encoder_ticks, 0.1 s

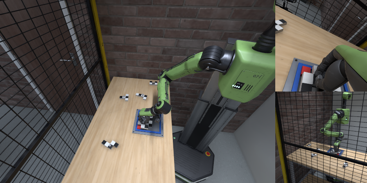R joints -23 43 123 -102 105, 299 -423 54, 5 -4 -100, 4 -100 4, 6, tips 15 35 125, 24 55 126, 7 57 125, -10 40 63. Torso joints 803. Base. Camera 760 -212 803, -64 -36 -67, -49 87 0
1785,2534,3449,889,3247,6,15,35,125,24,55,126,7,57,125,-10,40,63,803,0,0,2048

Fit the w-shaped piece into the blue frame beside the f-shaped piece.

1781,2530,3438,908,3253,0,16,39,124,24,52,125,6,56,125,-10,40,64,803,0,0,2048
